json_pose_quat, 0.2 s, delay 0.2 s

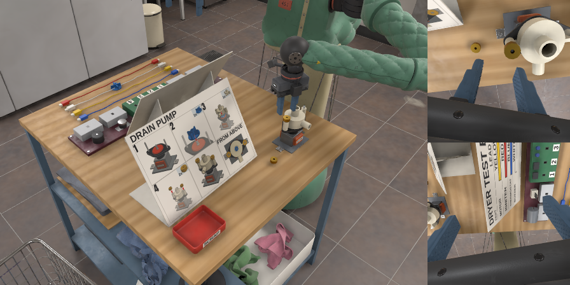R 751 -116 470, 0 0 -100, 0 -100 0, 110. L 688 245 189, 0 0 -100, -86 51 0, 40. Base. Camera 1681 646 948, -62 -43 -65, -57 82 0
{"right": {"position": [0.751, -0.116, 0.470], "rotation": [0.001, 1.000, 0.000, -0.001], "gripper": 0.110}, "left": {"position": [0.688, 0.245, 0.189], "rotation": [0.001, 0.495, -0.869, -0.001], "gripper": 0.040}, "base": [0.000, 0.000, 0.000]}

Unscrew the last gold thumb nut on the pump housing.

{"right": {"position": [0.750, -0.116, 0.469]}, "left": {"position": [0.670, 0.242, 0.185], "rotation": [0.001, 0.121, -0.993, -0.001]}}
